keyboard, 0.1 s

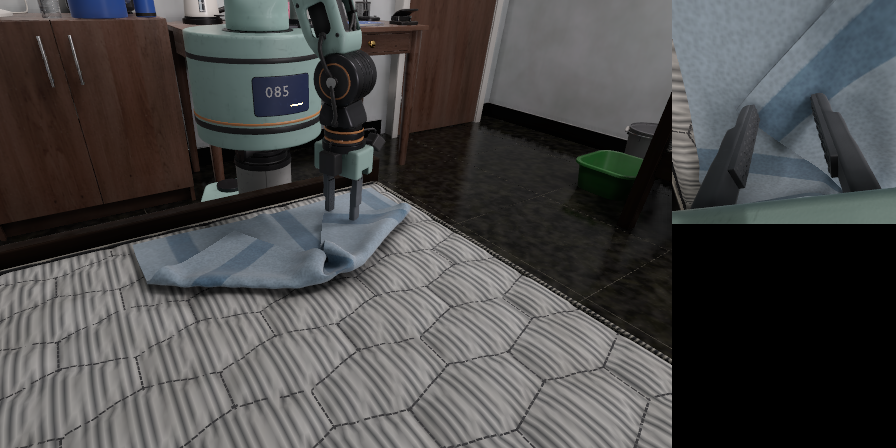R 17 345 638, 0 100 0, 80 0 -60, 42. Camera 914, 1 50 87, 100 -2 0

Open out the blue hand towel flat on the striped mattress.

> f2 x4
